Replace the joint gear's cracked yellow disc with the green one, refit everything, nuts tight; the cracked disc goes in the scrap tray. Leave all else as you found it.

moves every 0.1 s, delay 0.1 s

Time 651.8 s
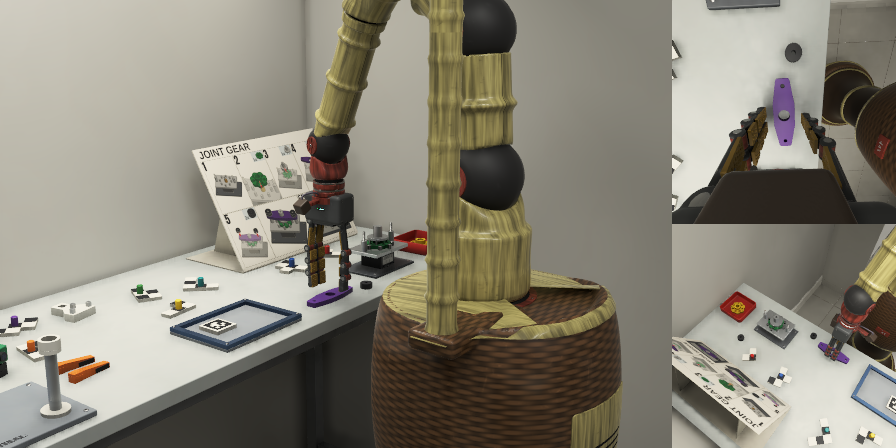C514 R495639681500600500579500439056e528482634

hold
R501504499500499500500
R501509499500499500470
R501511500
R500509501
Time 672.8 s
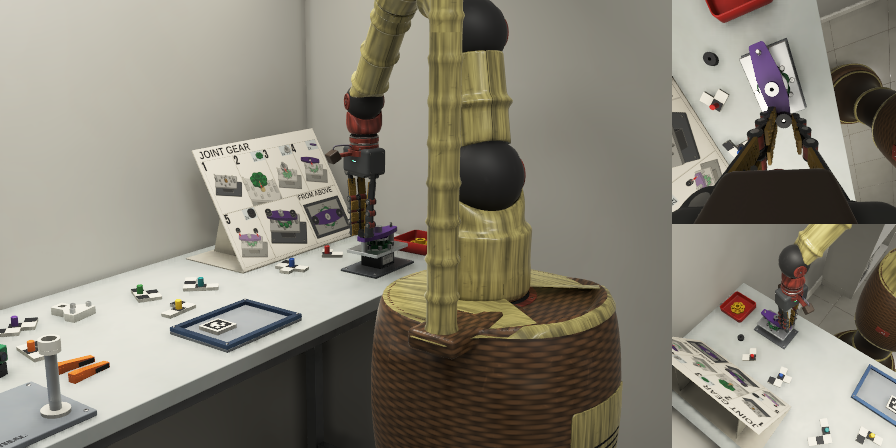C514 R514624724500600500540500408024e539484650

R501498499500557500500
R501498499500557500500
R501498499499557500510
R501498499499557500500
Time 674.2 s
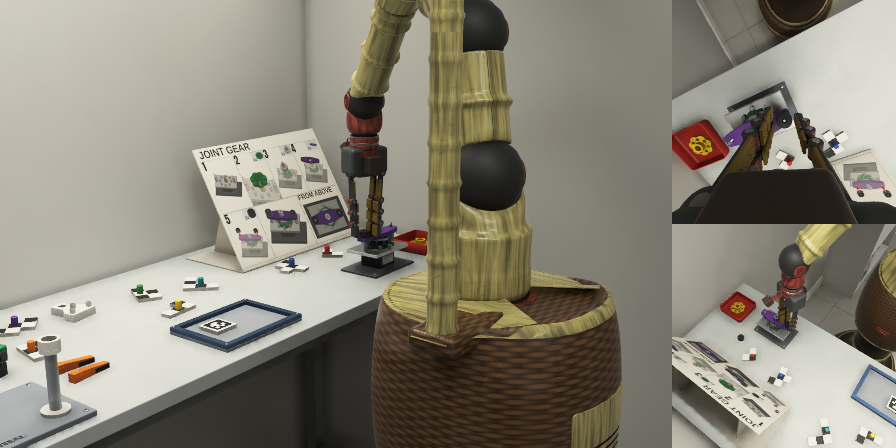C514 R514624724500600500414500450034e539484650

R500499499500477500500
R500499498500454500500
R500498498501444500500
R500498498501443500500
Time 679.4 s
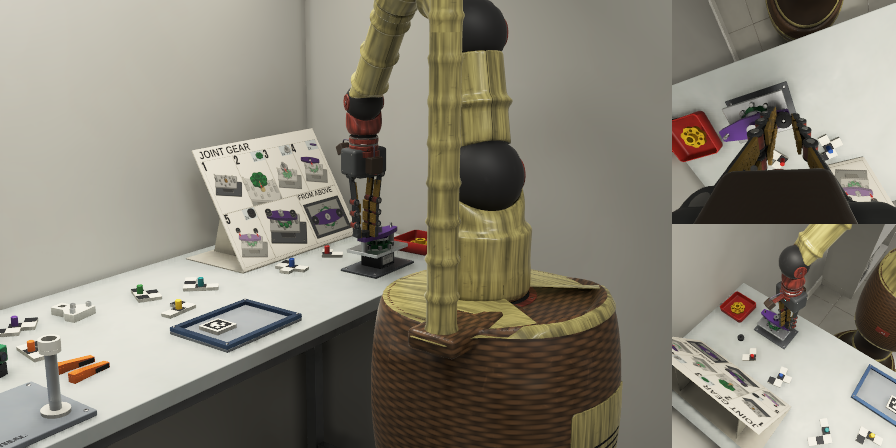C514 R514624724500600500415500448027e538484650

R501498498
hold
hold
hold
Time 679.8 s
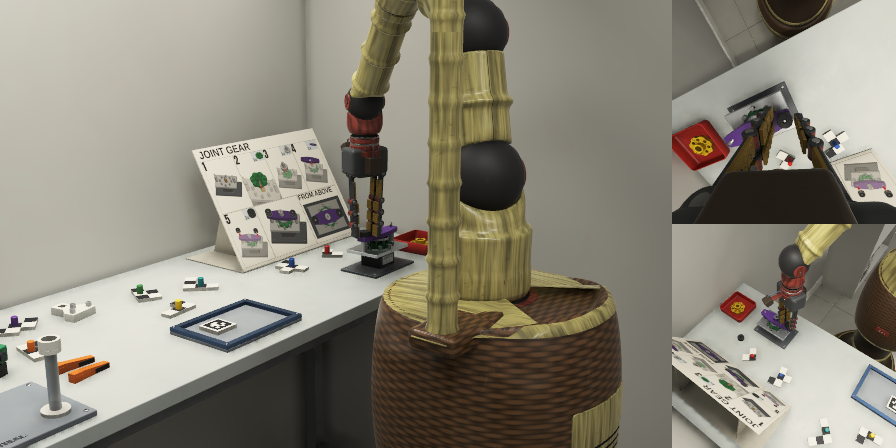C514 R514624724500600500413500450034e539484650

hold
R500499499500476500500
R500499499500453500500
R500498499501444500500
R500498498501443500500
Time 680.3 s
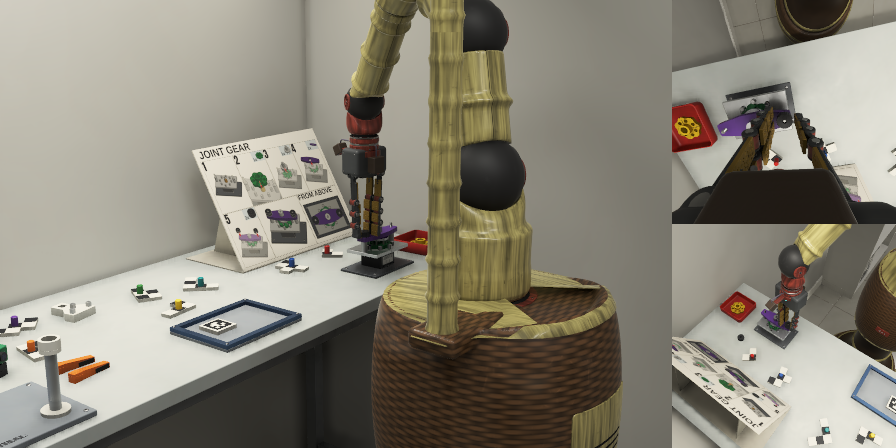C514 R514624724500600500443500418034e538484650

R500499498500443500500
R500499498500443500500
R500498499500443500500
R500498499500443500500
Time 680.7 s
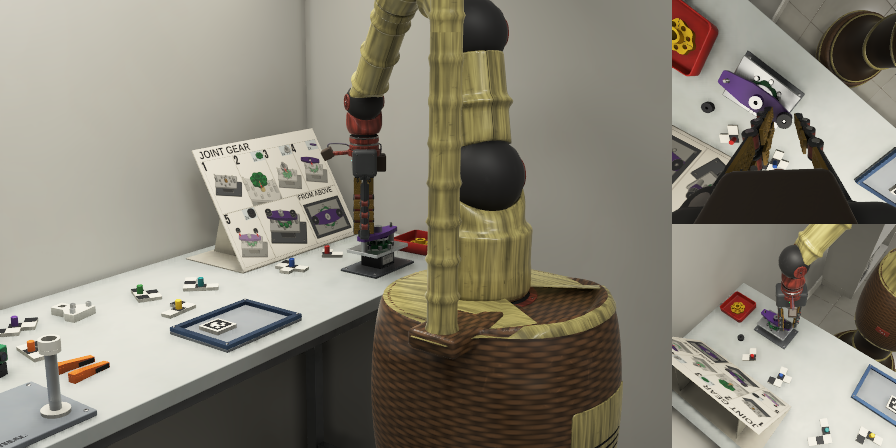C514 R514624724500600500523500403034e538484650

R500498499501443500500
R501498498501443500500
R501498498500444500500
R501498499500444500500
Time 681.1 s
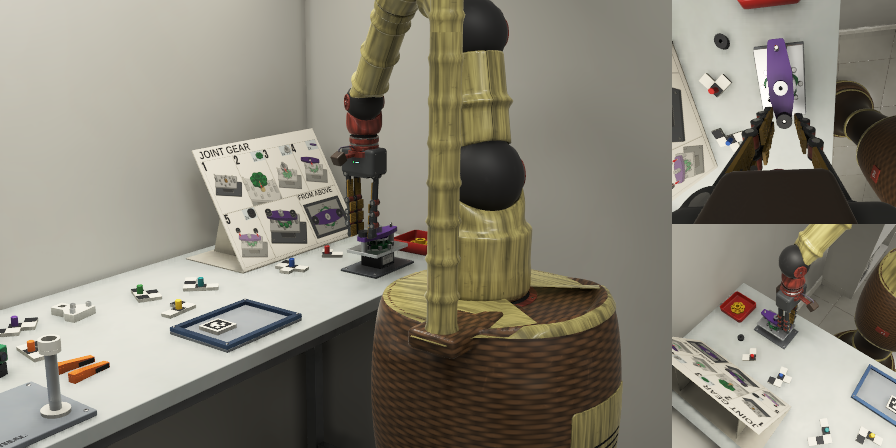C514 R514624724500600500582500443034e539484649

R500499499501443500500
R500499499501443500500
R500498498500443500500
R500499499500443500500
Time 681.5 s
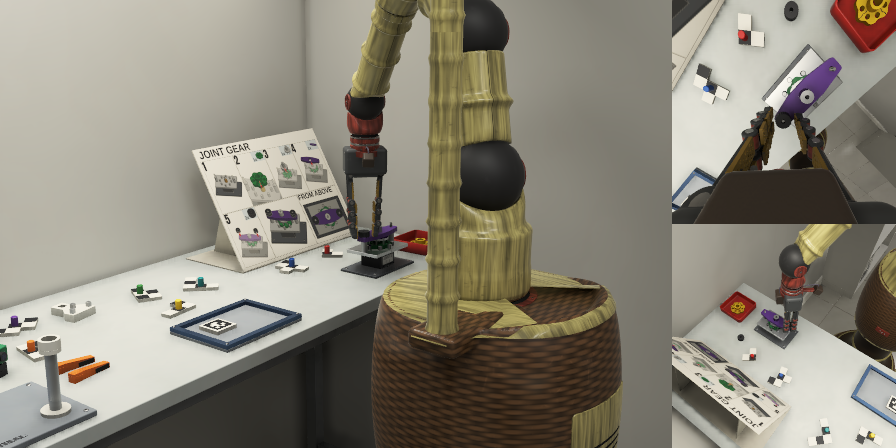C514 R514624724500600500595500532034e539484650

R500499499501443500500
R500498499501443500500
R499498499501443500500
R500499499501443500500
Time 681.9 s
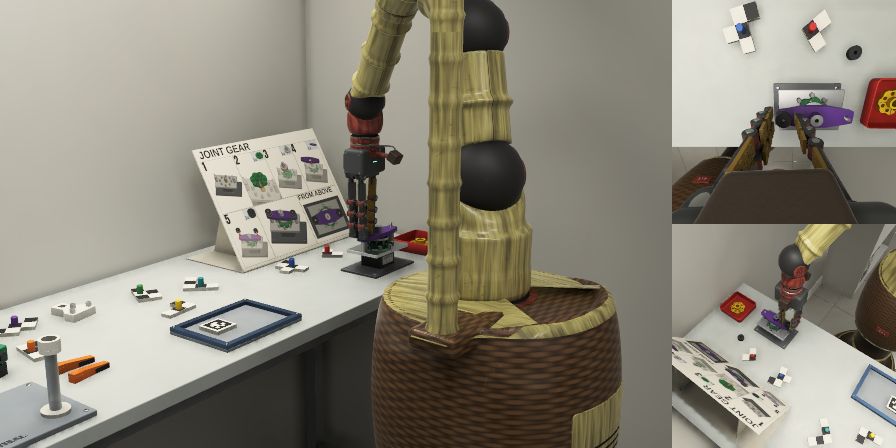C514 R514624724500600500540500592034e539484650

R500498498501443500500
R500498498501443500480
R500498498500443500500
R500499499500447500500
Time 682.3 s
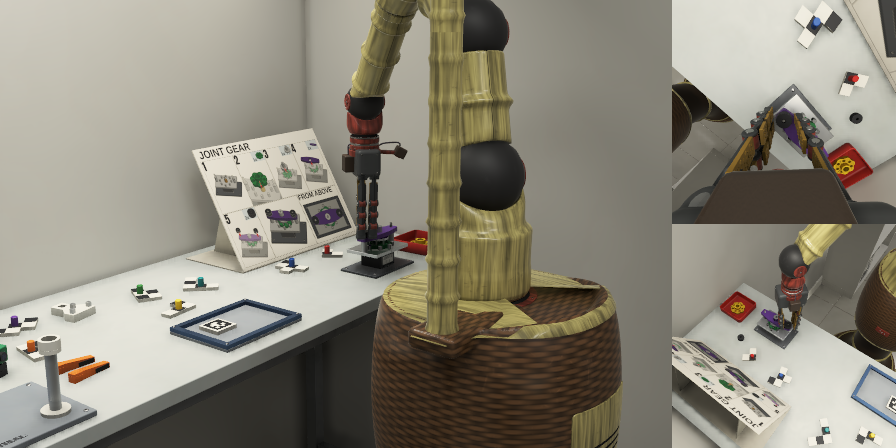C514 R514624724500600500468500595034e539484650

R500498499501466500500
R500498499501491500500
R500498498500521500500
R501498498500545500500
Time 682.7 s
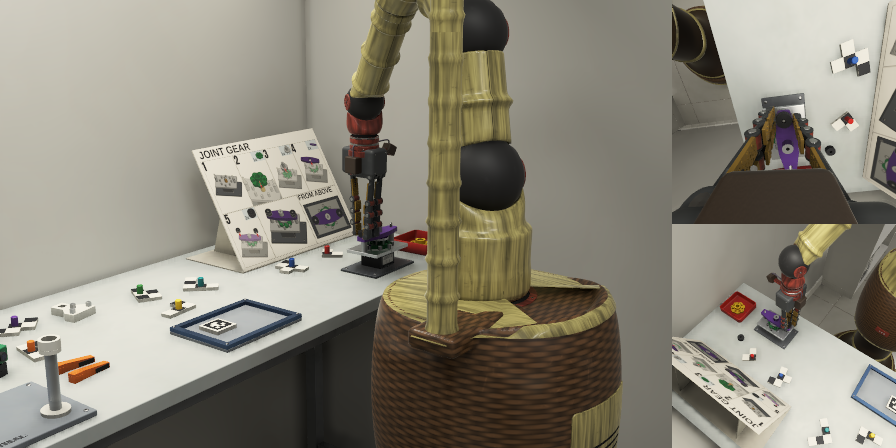C514 R514624724500600500430500571025e539484650

R501498498500555500500
R500498498499557500500
R500498498499557500500
R500498499499557500500
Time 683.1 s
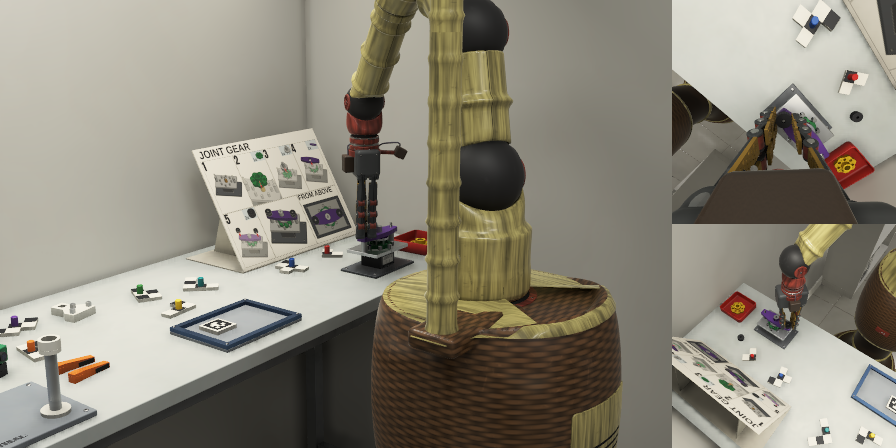C514 R514624724500600501501499600024e538484649

R500498499499557501500
R500498499499557501500
R500498499500557501500
R500498499500557501500
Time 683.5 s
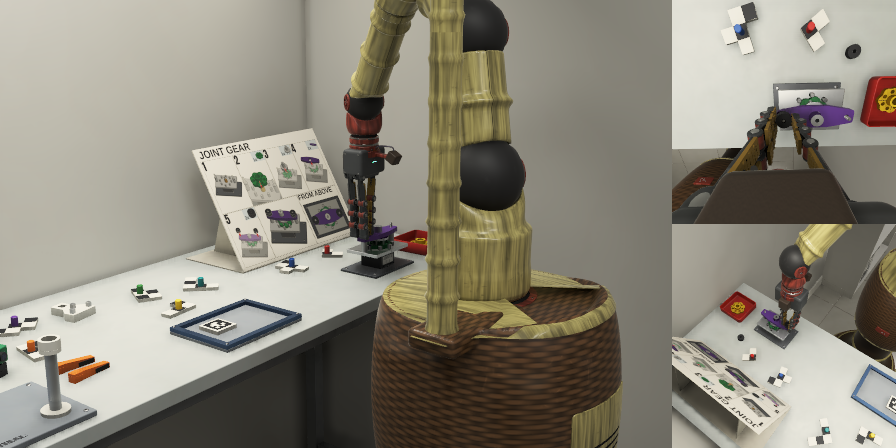C514 R514624724500600500568500574024e538484650

R500498499500557501500
R500498499500557501500
R500498499500557501500
R501498499500557501500
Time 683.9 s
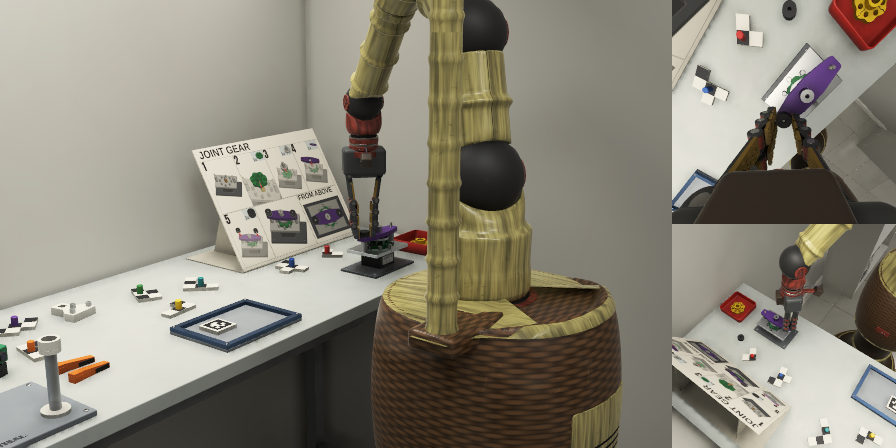C514 R514624724501600500599499489024e538484650

R501498499500557501500
R501498499500557501500
R501498499500557501500
R501498499500557500500
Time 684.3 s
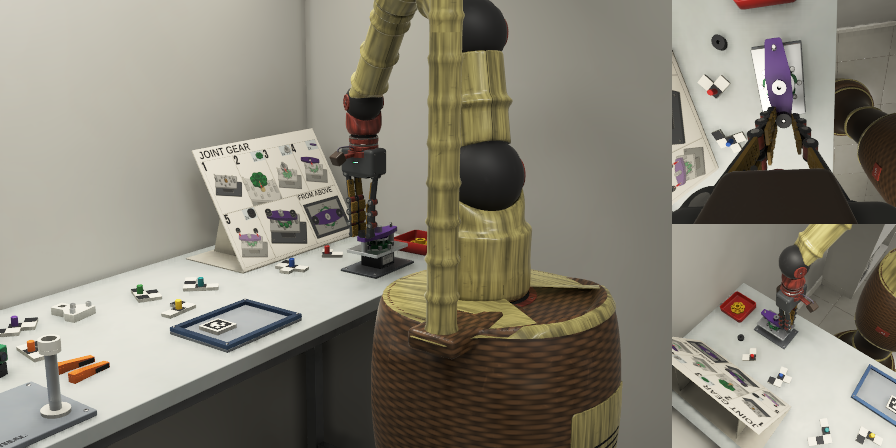C514 R514624724500600500558500419024e539484650

R501498499500558500500
R501499499500558500500
R501499499500558500500
R502499499499559500500
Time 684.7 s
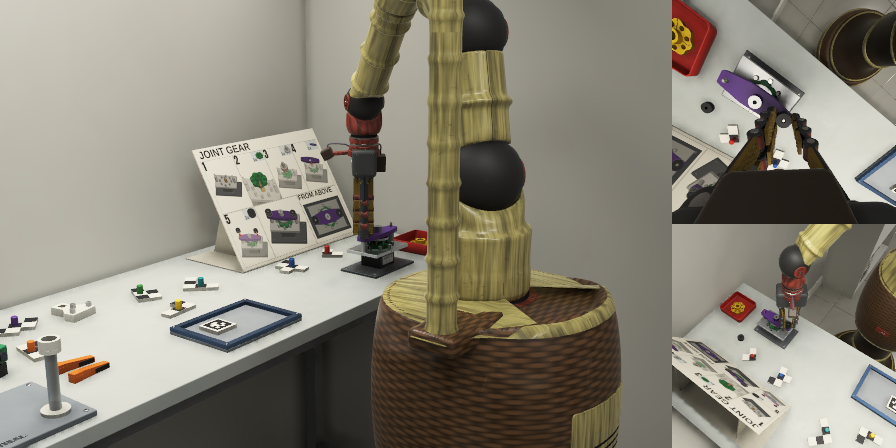C514 R513624724500600500480500402024e539484650

R501499499499559500500
R501499499500555500500
R502499498500536500500
R501499499500514500500
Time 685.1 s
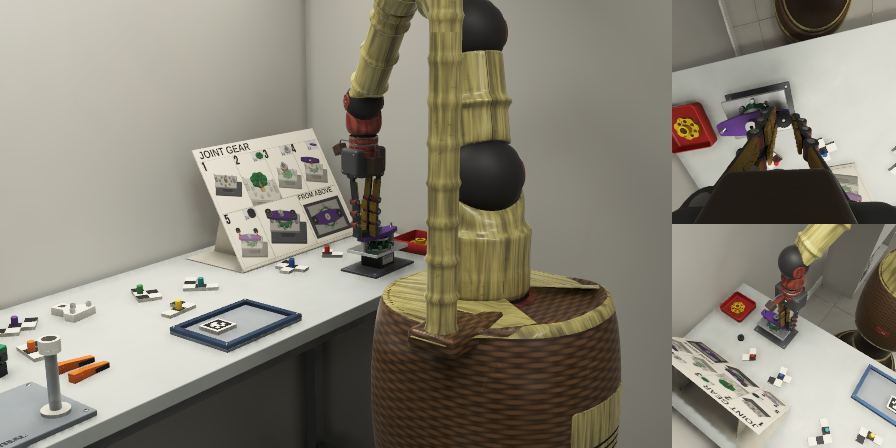C514 R514624724500600500421500439024e539484650

hold
hold
R501499499500500500511
hold
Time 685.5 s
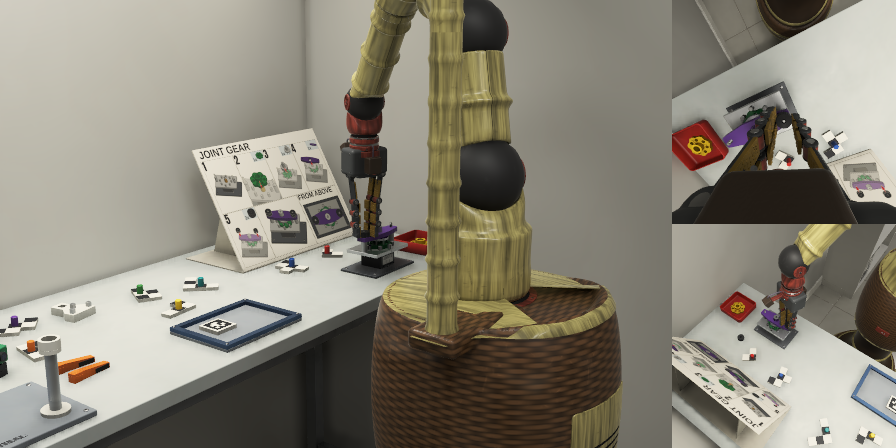C514 R514624724500600500414500450024e539484650

hold
hold
hold
hold
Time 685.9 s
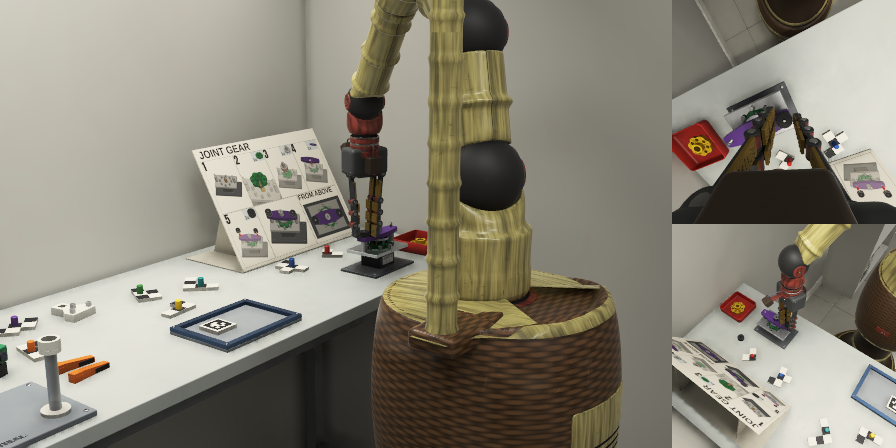C514 R514624724500600500414500450033e539484650

hold
hold
R500491498500498500507
R500482501500495500500
R500479514501481500500
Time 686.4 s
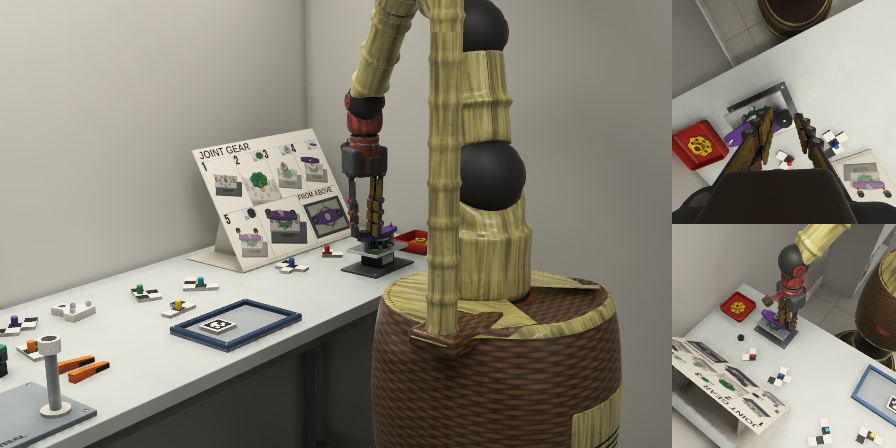C514 R514622725500600500415500448035e539483649

R500483527501466500500
R500490535500456500500
R500496536500452500500
R501498534501450500500
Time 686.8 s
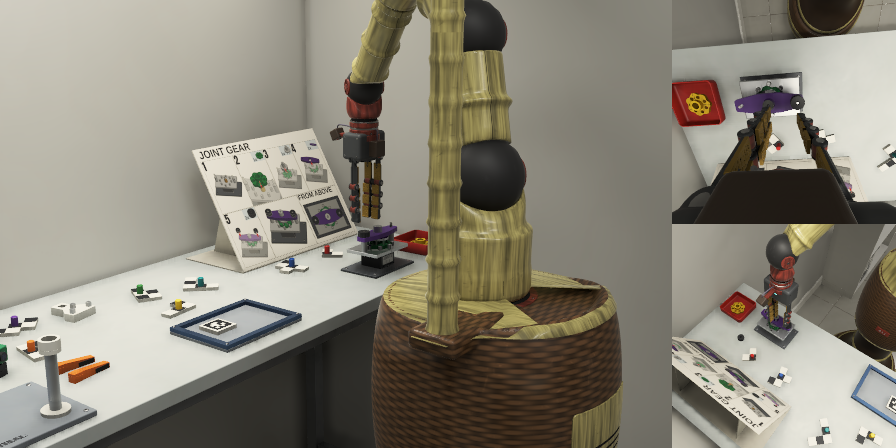C514 R514616736500600500451500413042e539487656

R501497530501450500500
R500497528501449500500
R500498527501449500500
R500499528501450500500
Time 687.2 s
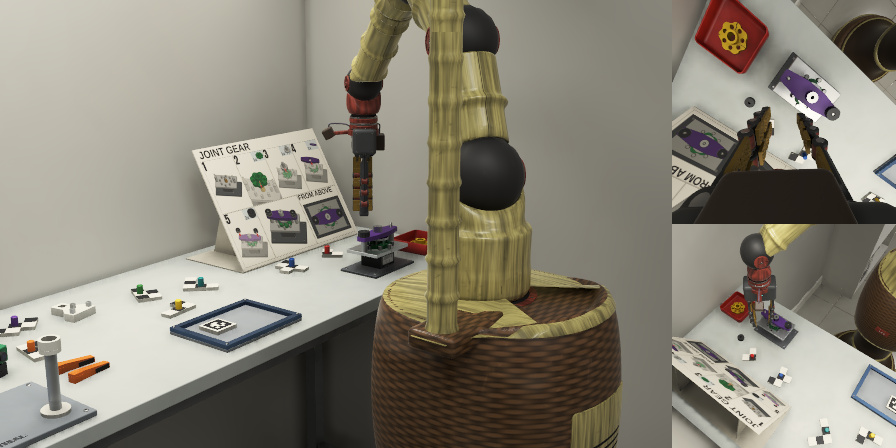C514 R514616750500600499523499403042e538493664

R500501528501450500500
R501507527501449500500
R501513524501449500500
R500521519501450501500
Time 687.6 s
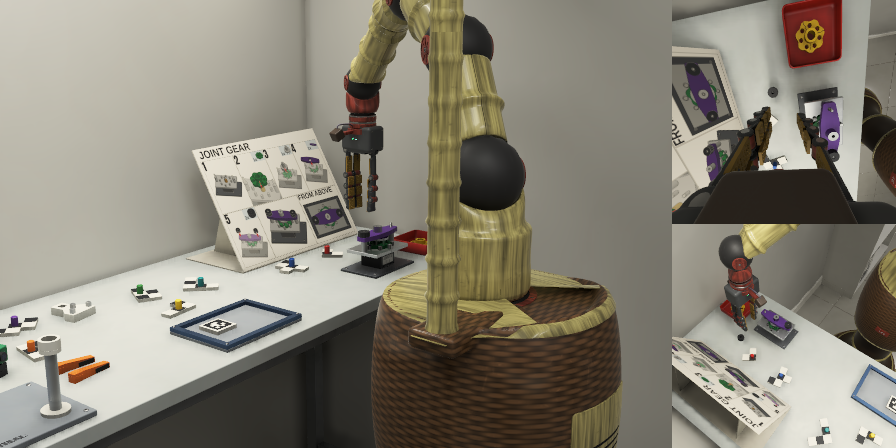C514 R514619762500600499583499444042e537502673

R499527514502451501500
R500533509502454500500
R500534505502459500500
R500528501501472500500
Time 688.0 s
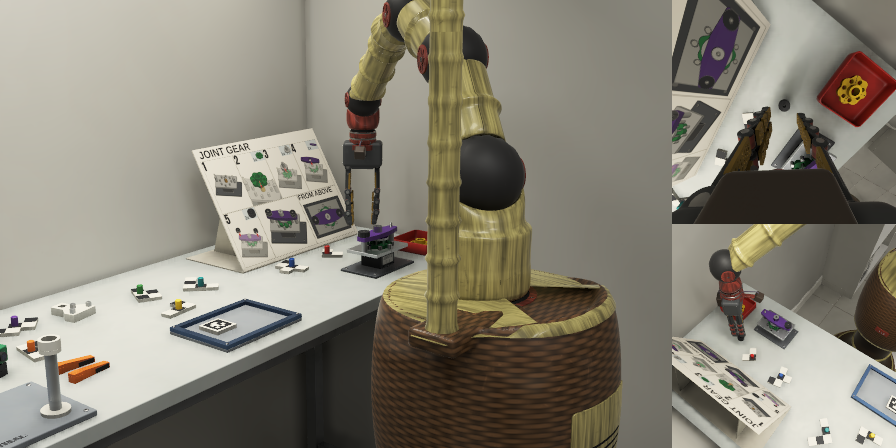C514 R514632768500600500600500510042e536511680

R500519499501486500500
R500508499501495500500
hold
hold
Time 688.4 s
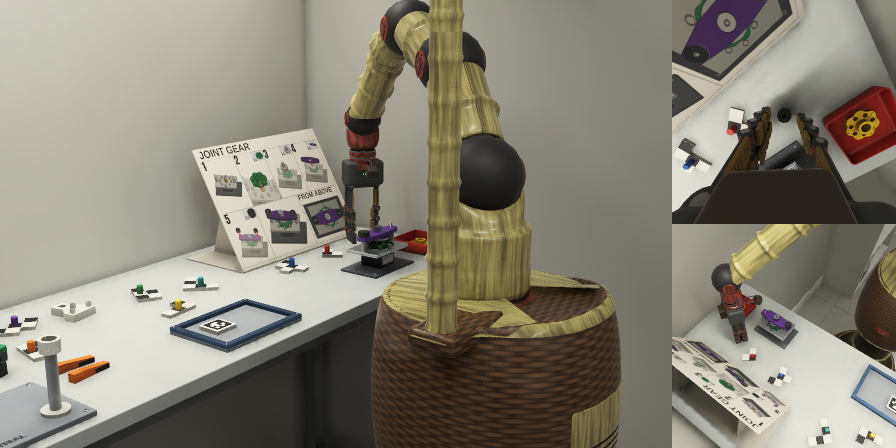C514 R514639769500600500596500529042e536514681

hold
R501504499
R501509499500500500472
R500511498
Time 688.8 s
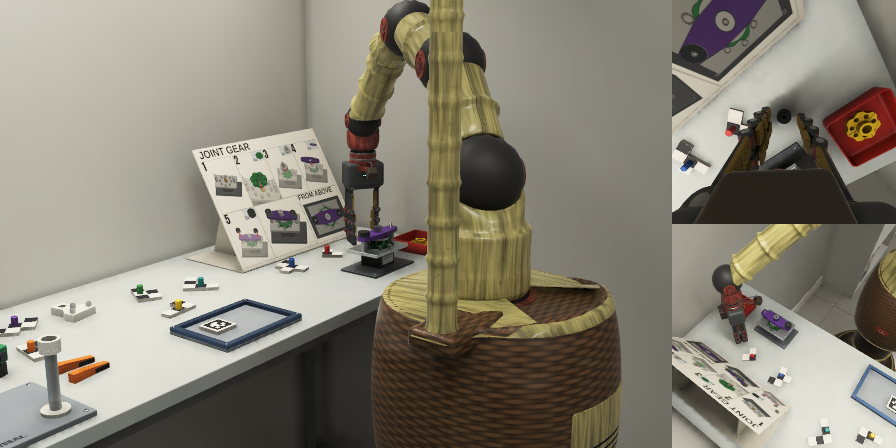C514 R514642769500600500596500529042e535516682

R500508499
R500504498
hold
hold
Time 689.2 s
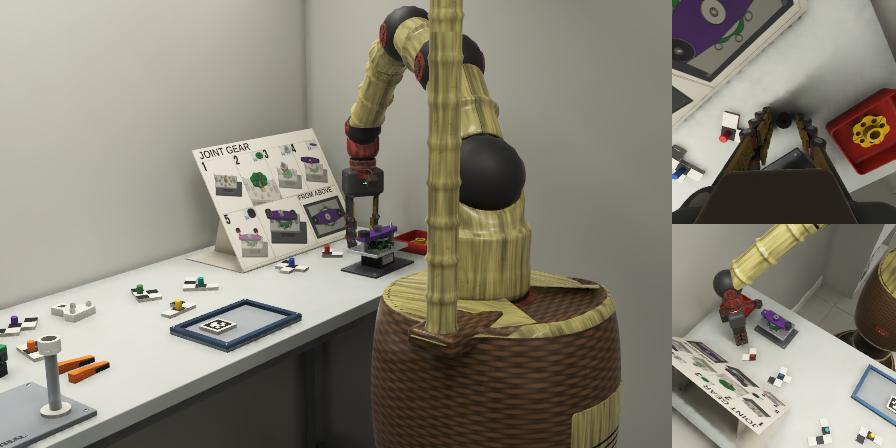C514 R514644769500600500596500529032e535517683

hold
hold
hold
R500489498500496500500
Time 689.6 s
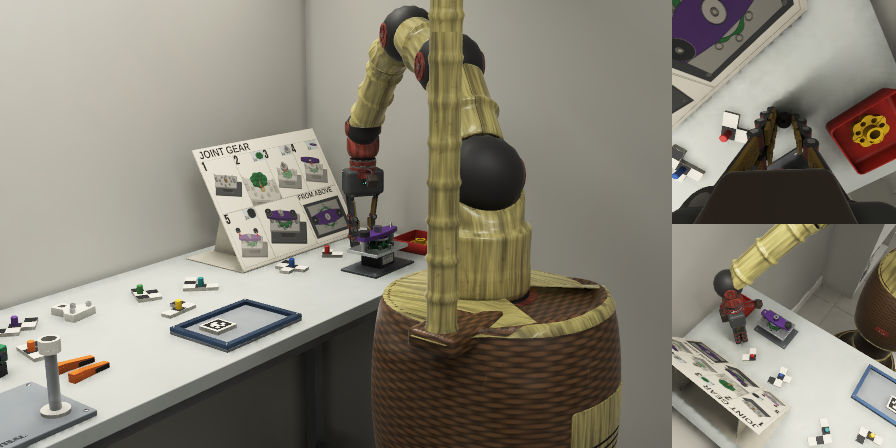C514 R514644769500600500596500529024e535517683

R500479498500489500500
R501468498501474500500
R502465496500459500500
R503465495500451500500
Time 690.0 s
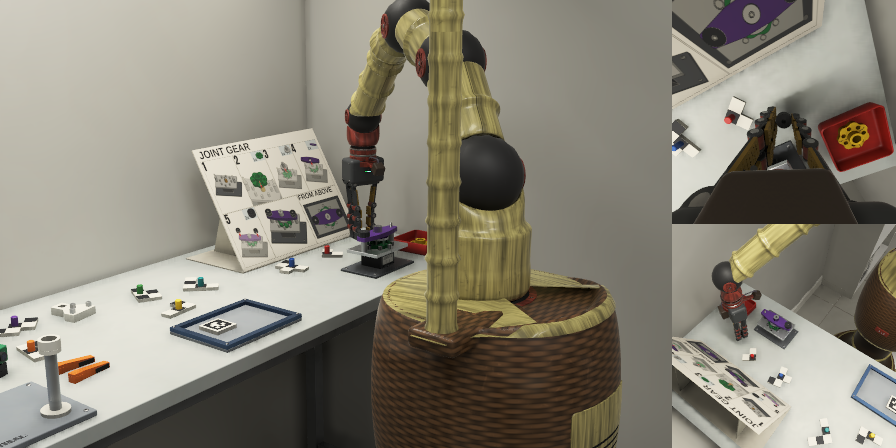C514 R514634768500600500579500561024e536511679

R503469494500448500500
R504472492500447500500
R506474490500447499500
R508476487501447499500
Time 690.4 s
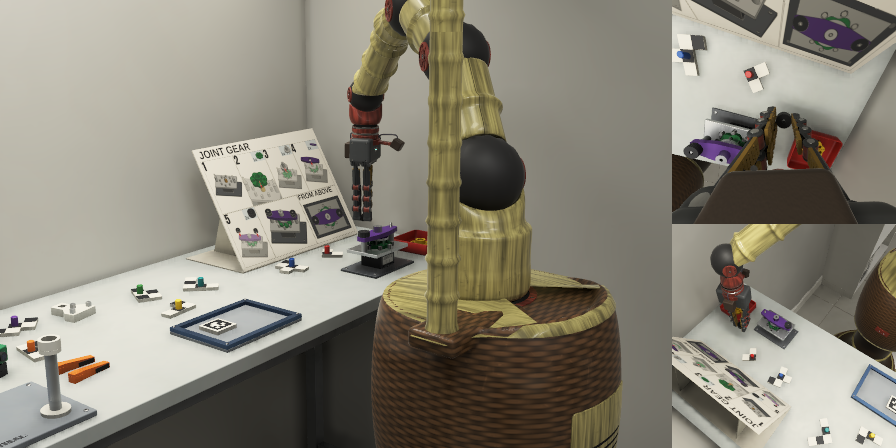C514 R516622766500600500514500599024e538503675

R509479485501447500500
R511484481500447500500
R513490478500447500500
R515495476500447500500
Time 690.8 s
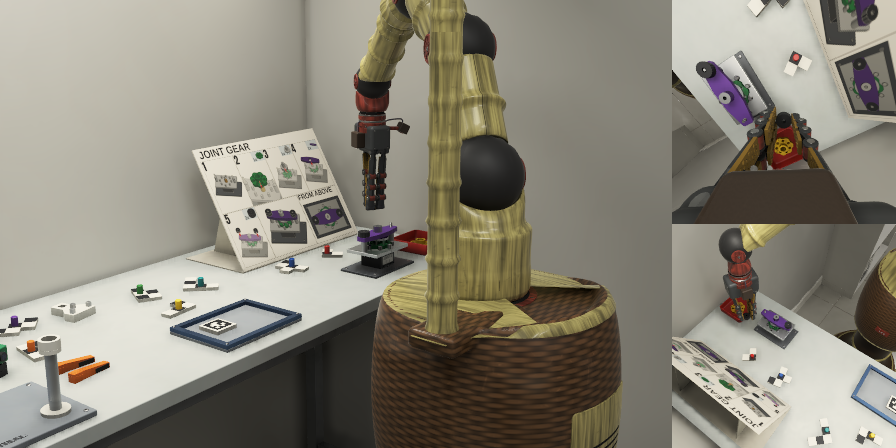C514 R520616760500600501448499586024e540497670

R516497475500448499500
R517498472500449499500
R518501471500453500500
R514505478500467500500
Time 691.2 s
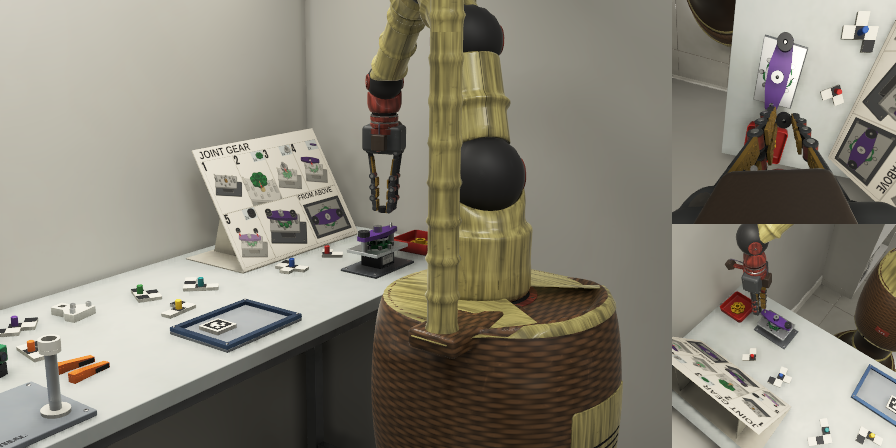C514 R528616748500600500402499519024e545489660

R508509487500483500500
R502507495500494499500
hold
hold
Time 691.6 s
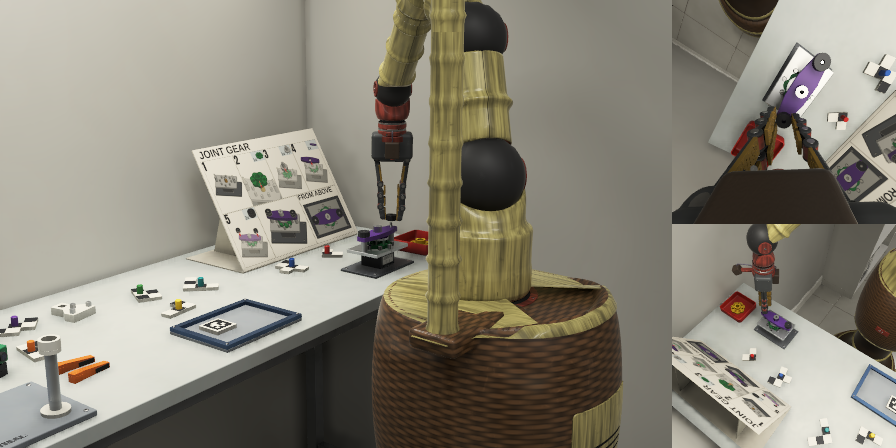C514 R530620745500600500400500504024e545489660

hold
hold
hold
R500502499
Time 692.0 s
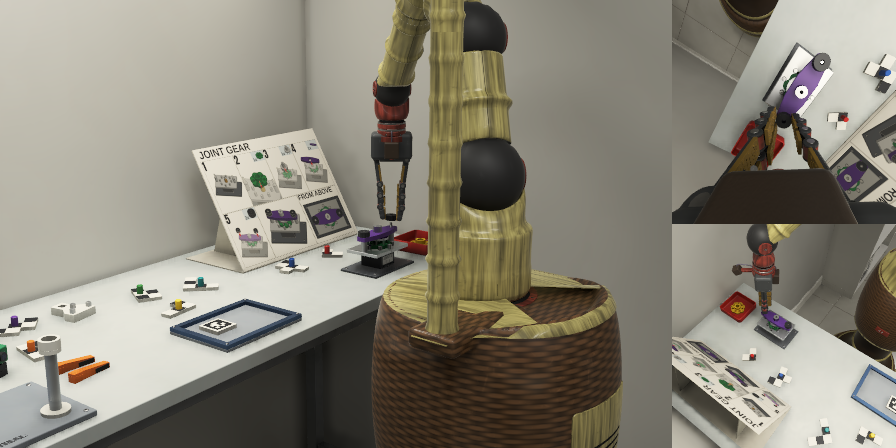C514 R530619745500600500400500504024e545489660

R500507499
R500509498
R500508498
hold
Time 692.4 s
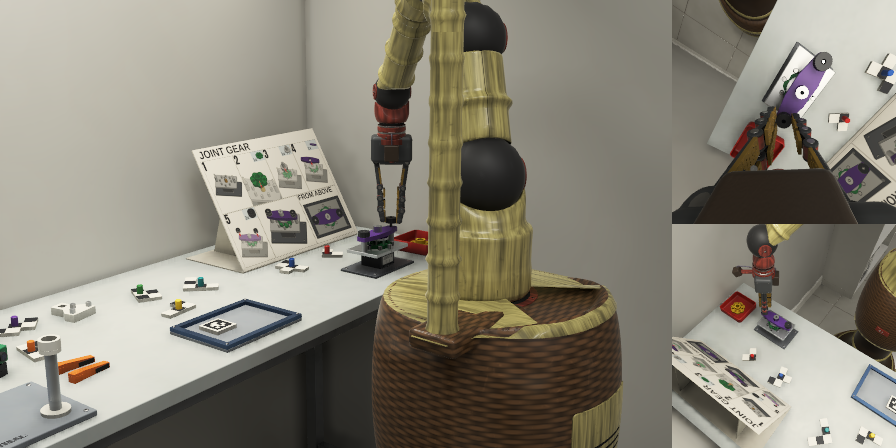C514 R530622744500600500400500504024e545490661

R500503500
hold
hold
R501500500500523500500
R501500500500546500500
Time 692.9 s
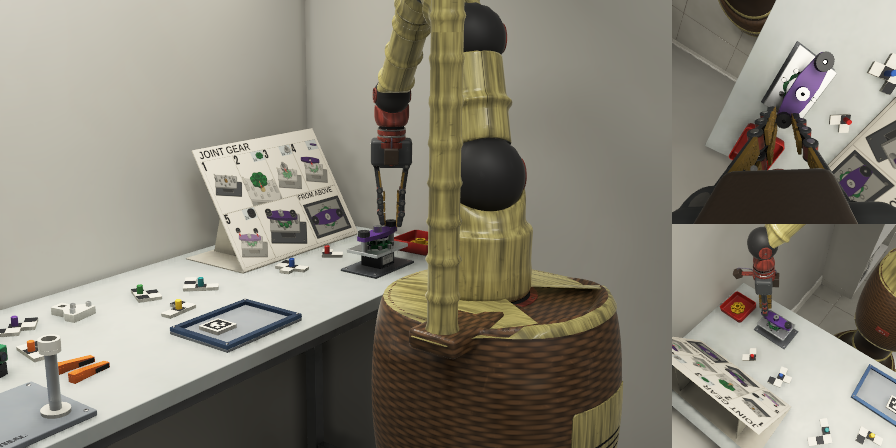C514 R530623744500600500400500507024e545491661

R501500500500556500500
R501500500500557500500
R501500499500558501500
R501500499500558501500
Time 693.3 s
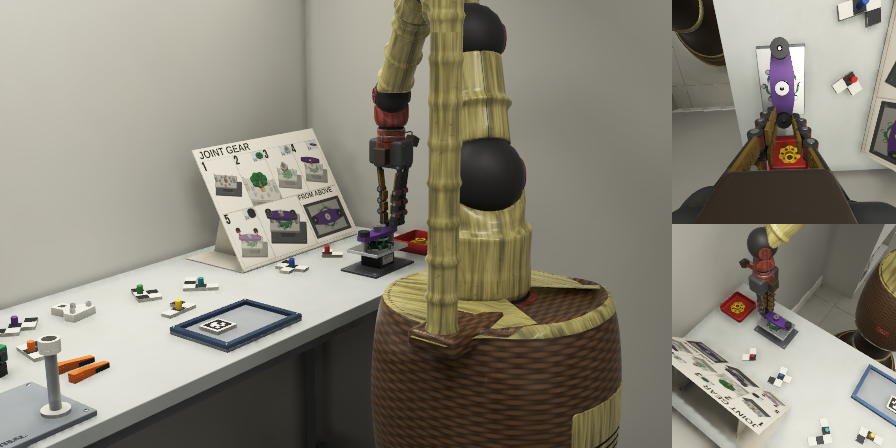C514 R529623745500600500436500577024e545491661

R501500499500558500500
R502500499500558500500
R502500499499557500500
R502500498499557500500
